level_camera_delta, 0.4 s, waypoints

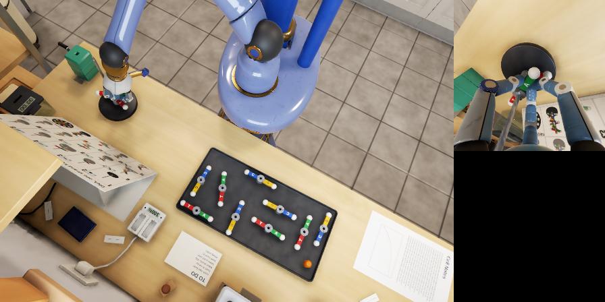R -326 883 565, -22 97 10, -6 9 -99, 7, tips 0 -18 146, 6 6 142, -5 7 141. Base. Camera 961, 5 92 38, 100 -6 0

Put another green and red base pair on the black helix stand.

R500510500500500500493t500512495i492493495m505493496 B500500500
